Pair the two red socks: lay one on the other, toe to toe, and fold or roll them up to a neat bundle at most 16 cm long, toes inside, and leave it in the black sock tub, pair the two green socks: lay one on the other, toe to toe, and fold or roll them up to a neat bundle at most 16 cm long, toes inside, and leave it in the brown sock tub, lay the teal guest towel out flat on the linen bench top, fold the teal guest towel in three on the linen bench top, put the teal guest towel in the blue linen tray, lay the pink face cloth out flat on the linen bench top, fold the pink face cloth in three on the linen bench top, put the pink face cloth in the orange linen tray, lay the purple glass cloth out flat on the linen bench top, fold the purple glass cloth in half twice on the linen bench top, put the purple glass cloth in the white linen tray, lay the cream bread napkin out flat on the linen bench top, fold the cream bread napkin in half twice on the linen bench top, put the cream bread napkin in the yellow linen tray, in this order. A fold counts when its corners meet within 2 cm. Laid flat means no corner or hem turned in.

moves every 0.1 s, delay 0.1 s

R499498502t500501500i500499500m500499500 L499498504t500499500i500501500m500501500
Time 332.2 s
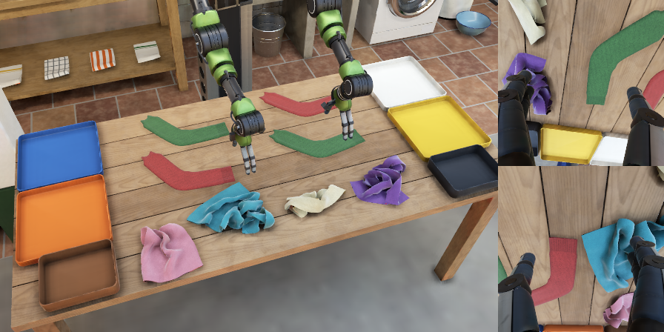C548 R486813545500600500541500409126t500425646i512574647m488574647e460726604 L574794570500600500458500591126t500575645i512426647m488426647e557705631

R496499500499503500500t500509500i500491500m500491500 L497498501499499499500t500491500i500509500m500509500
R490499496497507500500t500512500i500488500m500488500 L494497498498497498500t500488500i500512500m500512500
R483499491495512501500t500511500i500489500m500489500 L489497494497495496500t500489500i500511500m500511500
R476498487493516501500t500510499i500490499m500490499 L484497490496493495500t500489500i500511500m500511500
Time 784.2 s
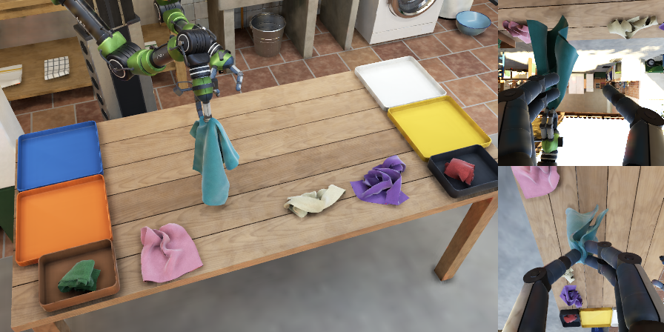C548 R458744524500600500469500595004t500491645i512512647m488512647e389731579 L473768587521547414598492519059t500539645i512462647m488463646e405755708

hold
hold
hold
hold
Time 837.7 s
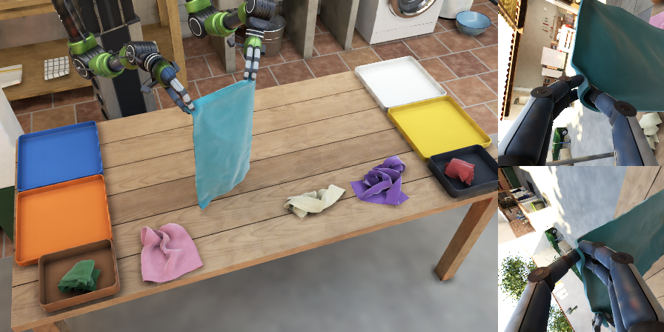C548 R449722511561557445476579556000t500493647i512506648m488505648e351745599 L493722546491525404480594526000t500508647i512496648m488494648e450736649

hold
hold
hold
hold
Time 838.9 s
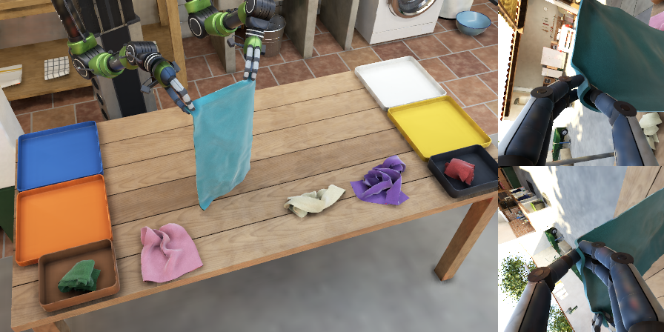C548 R449722511561557445476579556000t500493647i512506648m488505648e351745599 L493722546491525404480594526000t500508647i512496648m488494648e450736649

hold
hold
hold
hold
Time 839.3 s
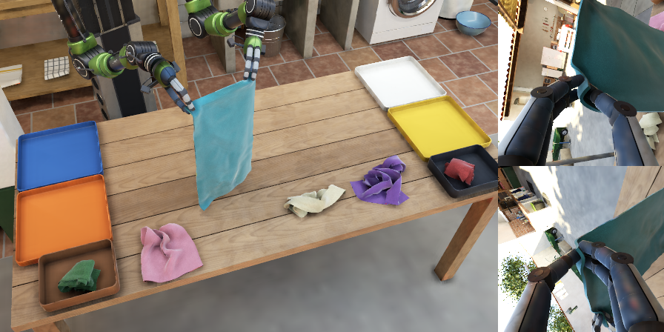C548 R449722511561557445476579556000t500493647i512506648m488505648e351745599 L493722546491525404480594526000t500508647i512496648m488494648e450736649

hold
hold
hold
hold
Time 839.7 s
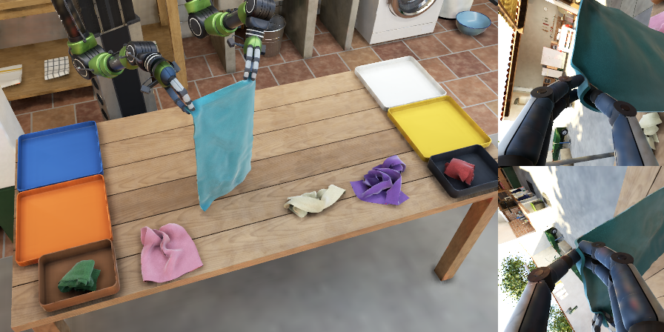C548 R449722511561557445476579556000t500493647i512506648m488505648e351745599 L493722546491525404480594526000t500508647i512496648m488494648e450736649

hold
R498500501 L498500502
R496504505 L495504505
R492509509 L492509509500499500500
R487515516499500501500 L487516516500498500500
R483519521498501501500 L483521521
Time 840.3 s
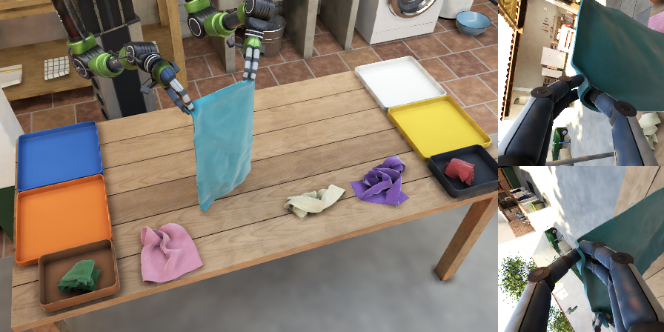C548 R449724511561557445476579556000t500493647i512506648m488505648e350745600 L492723546491525404479594526000t500508647i512496648m488494648e449737650

R481521525498501502500 L481523524501498499500
R480522527 L480523526501498499500
R479521528 L479522527501498500500
R479521528500501501500 L478521528502499501500
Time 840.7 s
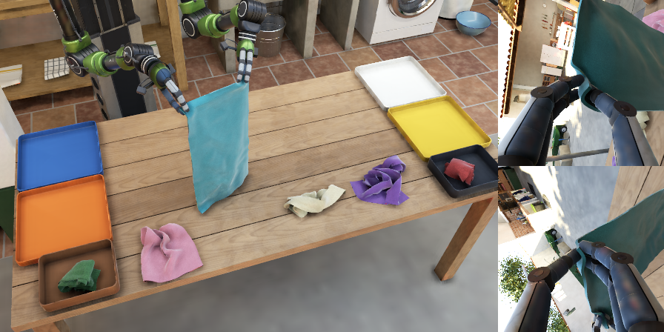C548 R443730519560557444475580555000t500493647i512506648m488505648e342747607 L487730553494526404479594526000t500508647i512496648m488494648e442742657

R478519529501500501500 L478519529
R477518529501500501500 L478518529502500502500
R477519528501500501500 L478519528
R478520528 L478521528
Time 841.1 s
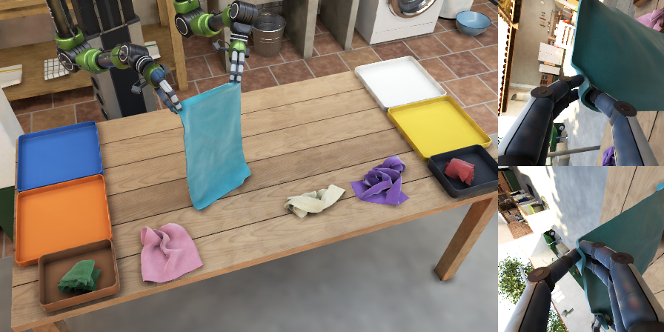C548 R436737527559558444475579555000t500493647i512506648m488505648e332748614 L480737562494527404478593528000t500508647i512496648m488494648e434745666

R479522527501500501500 L478523527501500501500
R479523527501500501500 L478523527
R480524527501500501500 L479524527501500501500
R479525526501500501500 L479524527
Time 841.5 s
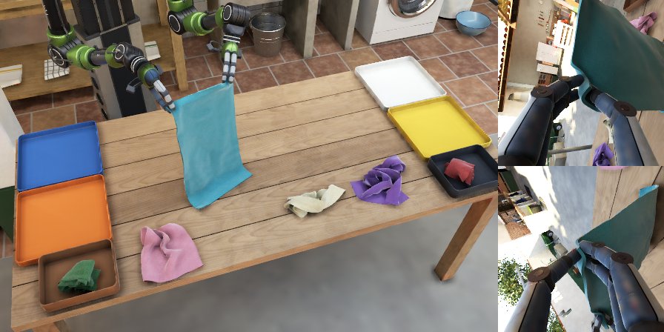C548 R430744536558559444474578556000t500493647i512506648m488505648e321748620 L473744571494528404477593529000t500508647i512496648m488494648e425748675

R480526526501500501500 L480524526501501501500
R480526525501500501500 L480525525
R481526525501500501500 L481526525502500501500
R481527525501500501500 L481527524
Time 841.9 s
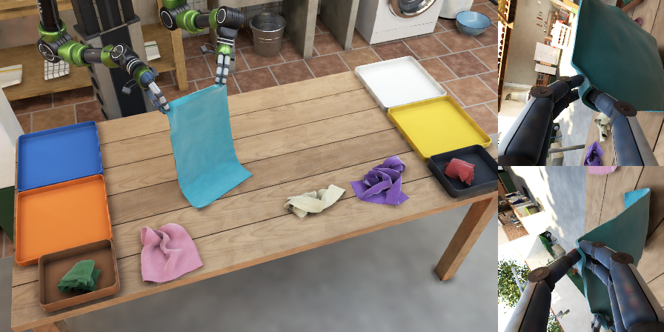C548 R423752544557561445473577557000t500493647i512506648m488505648e311746625 L467752579493529405476592530000t500508647i512496648m488494648e417748684

R481527524501500501500 L482528524
R481528524501500501500 L482528524501500500500
R482529523501500501500 L483529523
R482530522501500502500 L483529522501500501500
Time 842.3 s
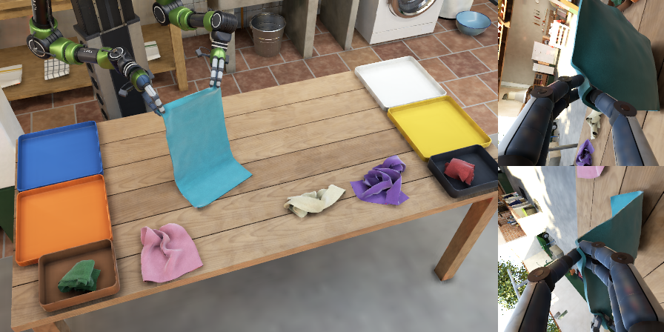C548 R417761552557562446472577558000t500493647i512506648m488505648e302743627 L461762586493531405475592531000t500508647i512496648m488494648e408747692

R484528520 L484528520
R485525518501500501500 L486526518
R488522515 L489523515501500500500
R492516512 L492518512
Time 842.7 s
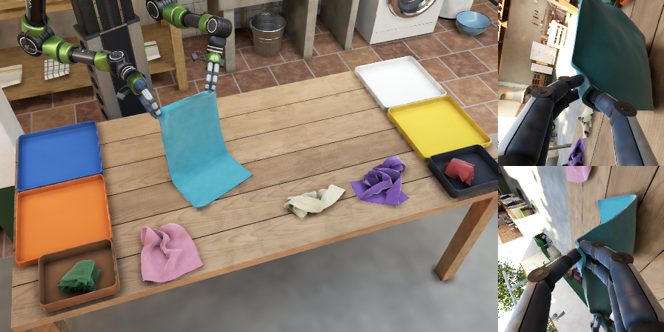C548 R412770558556563446471576559000t500493647i512506648m488505648e295740627 L456771593493531405474591532000t500508647i512496648m488494648e401746698

R495511507501500501500 L495511507
R498505504
hold
hold
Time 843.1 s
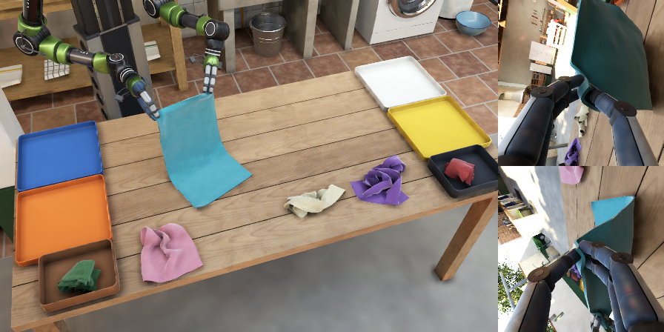C548 R410775561555564447471575559000t500493647i512506648m488505648e292739626 L454775595493532405475591533000t500508647i512496648m488494648e398745700

hold
hold
hold
hold
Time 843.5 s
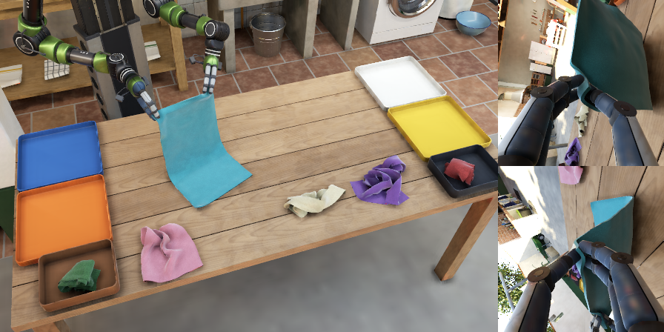C548 R410775561555564447470575560000t500493647i512506648m488505648e292739626 L453776595493532405475591533000t500508647i512496648m488494648e398745701

hold
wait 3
R505500495501500501500 L504499496501500501500
R510501488502500502500 L508499491503499502500
R518501479504500504500 L515500483505499503500
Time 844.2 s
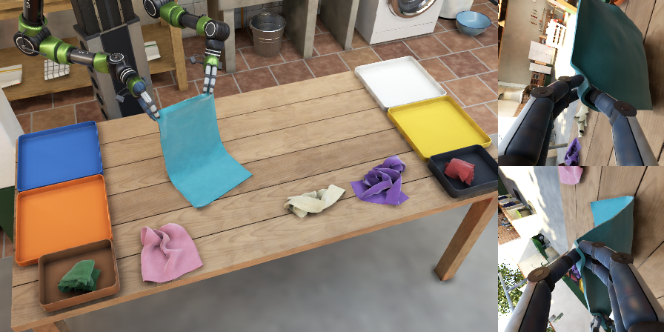C548 R410775560555565447470574560000t500493647i512506648m488505648e293739626 L454775595493532406474591533000t500508647i512496648m488494648e399745700

R523501473505500505500 L520501477507499504500
R527502469506500506500 L525502473508498505500
R528503467507499507500 L526503471508498506500
R528505466507499507500 L526504470509498505500
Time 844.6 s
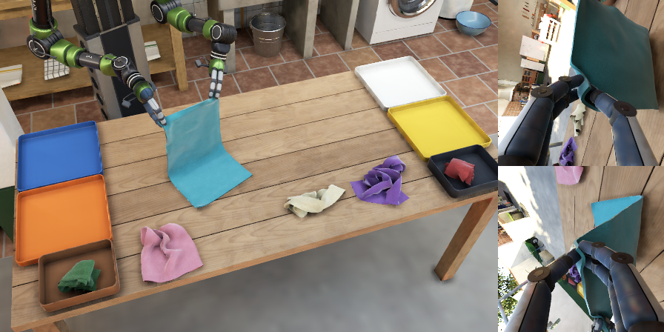C548 R418776552551571451466569564000t500493647i512505648m488505648e303743627 L460776588493539408469587539000t500508647i512496648m488494648e407747693

R527507467507499507500 L525506470509498505500
R526511469507500507500 L524511470508498504500
R524516470507500507500 L523516471508497503500
R523521472506500507500 L522520473507497503500
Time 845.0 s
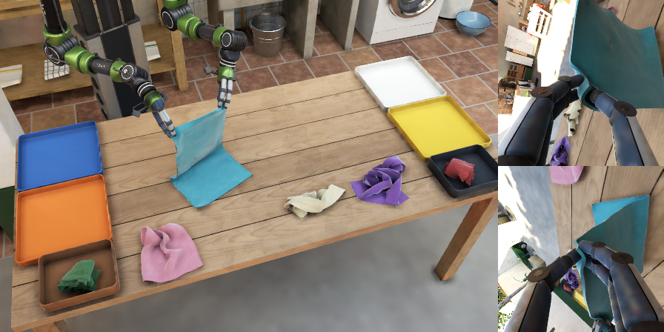C548 R427779541545578457460560569000t500493647i512505647m488505648e318747622 L469779578492547412464581546000t500508647i512496648m488494648e419748682

R521525474506500506500 L521524474507497502500
R520526475506500506500 L521526475507497502500
R520527476506500506500 L520527476507497502500
R520527476505500505500 L520527476506498502500
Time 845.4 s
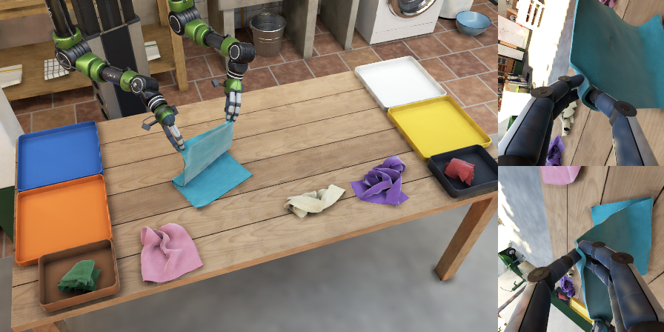C548 R434787533539584463456553573000t500493647i512505647m488505648e331748615 L476787569494553415460576551000t500508647i512496648m488494648e427747672

R521528476505500505500 L520528476506498501500
R521528476504500505500 L520528476505498501500
R521528476504500505500 L520528476505497500500
R520528476504500504500 L520529477505497500500
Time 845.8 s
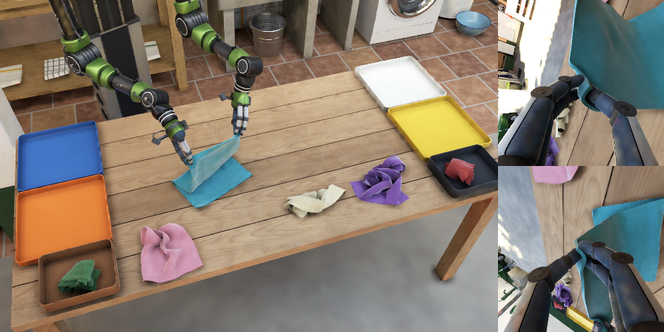C548 R441797525534588468453546576000t500493647i512505647m488505648e342747607 L483797561494558419457572554000t500508647i512496648m488494648e436744663

R519528477504500504500 L519529478505497500500
R517527479504500504500 L518527480504498500500
R515525481504500504500 L515525482504498500500
R512521484 L512521485503498500500
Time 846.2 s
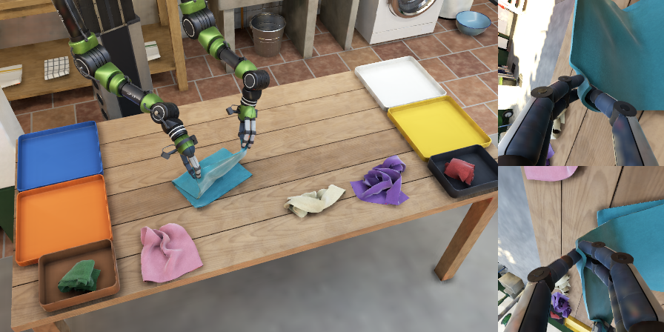C548 R447807517530591472451540578000t500493647i512505647m488505648e353744598 L490806554496562421455569557000t500508647i512496648m488494648e444740653

R509516488502500502500 L509516489
R505510493 L505509494502499500500
hold
hold
